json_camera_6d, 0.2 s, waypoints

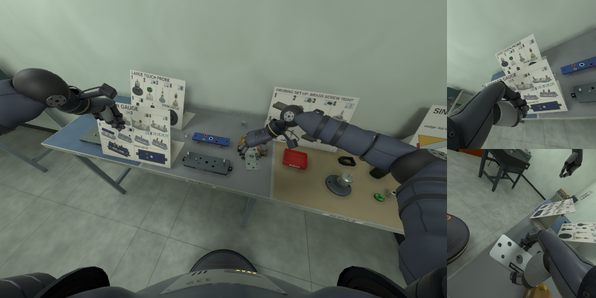R 121 29 631, 0 65 76, -100 0 0, 52, tips 15 14 125, 24 82 125, 6 82 125, -10 42 56, -22 41 51. L -361 -77 515, 0 64 77, 17 76 -63, 0, tips 15 -45 123, 24 -50 125, 6 -51 125, -10 -43 56, -22 -42 51. Base. Head 0 50. Camera 676, 0 -64 -77
{"right": {"position": [0.121, 0.029, 0.631], "rotation": [0.004, 0.764, -0.646, -1.000, 0.004, -0.002], "gripper": 0.052, "thumb": [0.015, 0.014, 0.125], "index": [0.024, 0.082, 0.125], "middle": [0.006, 0.082, 0.125], "ring": [-0.010, 0.042, 0.056], "little": [-0.022, 0.041, 0.051]}, "left": {"position": [-0.361, -0.077, 0.515], "rotation": [0.985, -0.136, 0.107, 0.173, 0.756, -0.632], "gripper": 0.000, "thumb": [0.015, -0.045, 0.123], "index": [0.024, -0.050, 0.125], "middle": [0.006, -0.051, 0.125], "ring": [-0.010, -0.043, 0.056], "little": [-0.022, -0.042, 0.051]}, "base": [0.000, 0.000, 0.000], "head": [-0.001, 0.871]}

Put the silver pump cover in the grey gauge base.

{"right": {"position": [0.073, 0.016, 0.643], "rotation": [-0.280, 0.733, -0.620, -0.960, -0.213, 0.181], "gripper": 0.038, "thumb": [0.016, 0.040, 0.119], "index": [0.023, 0.070, 0.124], "middle": [0.005, 0.067, 0.122], "ring": [-0.011, 0.042, 0.056], "little": [-0.021, 0.041, 0.052]}, "left": {"position": [-0.361, -0.077, 0.515], "rotation": [0.985, -0.136, 0.107, 0.173, 0.756, -0.632], "gripper": 0.000, "thumb": [0.017, -0.059, 0.117], "index": [0.021, -0.042, 0.122], "middle": [0.005, -0.044, 0.121], "ring": [-0.010, -0.043, 0.056], "little": [-0.021, -0.042, 0.051]}, "base": [0.000, 0.000, 0.000], "head": [0.000, 0.871]}
